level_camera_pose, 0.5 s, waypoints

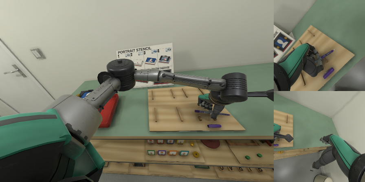R 433 165 110, 0 100 0, 65 0 76, 96, tips 15 -12 123, 21 106 124, 4 106 125, -13 107 122, -28 104 102. L 283 380 275, -1 99 -12, -33 -11 -94, 1, tips 18 -35 106, 18 -57 107, 6 -45 64, -10 -41 57, -21 -41 52. Base. Head 41 26. Camera 406, -9 58 81, 99 15 0
R608541278500600500565500576096t500500500i500500500m500500500r500500500l500500500 L571595319499599488467489406001t500500500i500500500m500500500r500500500l500500500 B500500500 E500500

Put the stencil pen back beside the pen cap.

L571596316499599486490486401000t501496499i501503499 E499500
